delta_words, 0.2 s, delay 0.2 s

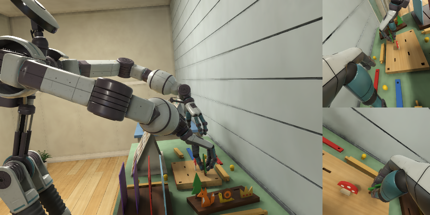R 166 422 1164, 2 100 0, 100 -2 1, 2, tips 21 47 154, 30 69 155, 6 71 155. L 173 318 1489, 0 100 0, -47 0 88, 119, tips 21 14 152, 30 -130 154, 6 -130 154. Base. Camera 1252, -1 11 99, 100 9 0

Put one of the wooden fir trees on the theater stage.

R near 1 tipaway 0 open 8t500495500i500505500m500505500 L right 0t500500500i500500500m500500500 B500500500
